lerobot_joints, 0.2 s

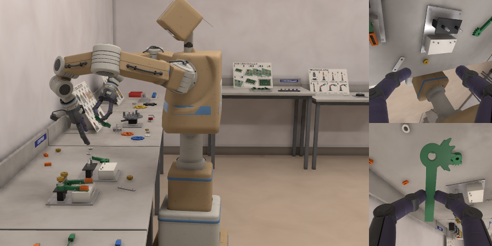R joints 102 48 -103 104 -51 10 -13, 455 -194 190, 22 49 -84, -94 32 -6, 7, tips 0 -13 145, 0 11 146. L joints 113 46 -118 92 -62 44 -111, 381 250 208, -20 -49 -85, 33 -85 41, 66, tips 0 46 147, 0 -37 147. Torso joints 523. Base. Camera -158 1922 602, 10 -98 -20, -99 -10 1
{"right_j1.pos": 101.8, "right_j2.pos": 48.5, "right_j3.pos": -103.4, "right_j4.pos": 104.0, "right_j5.pos": -50.8, "right_j6.pos": 10.4, "right_j7.pos": -12.6, "right_grip.pos": 6, "right_thumb_x.pos": 0.0, "right_thumb_y.pos": -12.8, "right_thumb_z.pos": 144.8, "right_index_x.pos": 0.0, "right_index_y.pos": 11.3, "right_index_z.pos": 145.6, "left_j1.pos": 113.3, "left_j2.pos": 46.2, "left_j3.pos": -117.8, "left_j4.pos": 92.4, "left_j5.pos": -62.3, "left_j6.pos": 43.6, "left_j7.pos": -111.3, "left_grip.pos": 53, "left_thumb_x.pos": 0.0, "left_thumb_y.pos": 46.0, "left_thumb_z.pos": 146.5, "left_index_x.pos": 0.0, "left_index_y.pos": -36.9, "left_index_z.pos": 147.0, "t1.pos": 523.1, "forward.pos": 0.0, "left.pos": 0.0, "turn_left.pos": 0.0}

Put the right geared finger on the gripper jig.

{"right_j1.pos": 97.6, "right_j2.pos": 51.7, "right_j3.pos": -101.1, "right_j4.pos": 106.8, "right_j5.pos": -42.4, "right_j6.pos": 10.8, "right_j7.pos": -18.1, "right_grip.pos": 0, "right_thumb_x.pos": 0.0, "right_thumb_y.pos": 8.1, "right_thumb_z.pos": 134.4, "right_index_x.pos": 0.0, "right_index_y.pos": -19.2, "right_index_z.pos": 127.2, "left_j1.pos": 107.7, "left_j2.pos": 47.0, "left_j3.pos": -114.1, "left_j4.pos": 88.1, "left_j5.pos": -58.0, "left_j6.pos": 49.1, "left_j7.pos": -107.6, "left_grip.pos": 38, "left_thumb_x.pos": 0.0, "left_thumb_y.pos": 38.0, "left_thumb_z.pos": 146.5, "left_index_x.pos": 0.0, "left_index_y.pos": -24.3, "left_index_z.pos": 147.0, "t1.pos": 523.1, "forward.pos": 0.0, "left.pos": -0.1, "turn_left.pos": 0.0}
